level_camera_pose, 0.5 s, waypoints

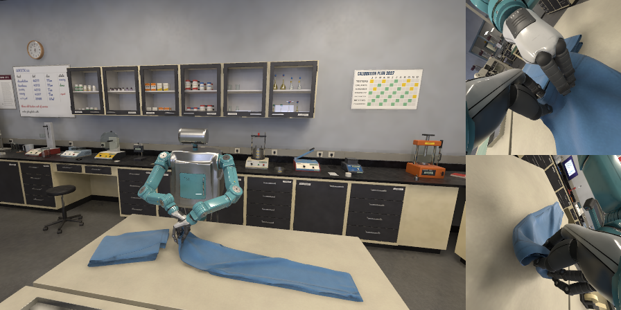R -275 681 1160, 3 96 -29, 98 -9 -18, 1, tips 15 36 125, 22 52 126, 5 53 127. L -284 681 1100, -10 99 -11, 98 8 -18, 1, tips 13 -34 124, 22 -50 125, 2 -50 126. Base. Camera 778, 0 18 98, 100 -1 0
R431670540503596471598491482001t500500500i500500500m500500500 L429670525490599489598508482001t500500500i500500500m500500500 B500500500

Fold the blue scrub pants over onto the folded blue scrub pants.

R433657548503596472598492482000t504533485i497479490m500487493 L431658532490599489598508482000t505471488i496520490m503511494
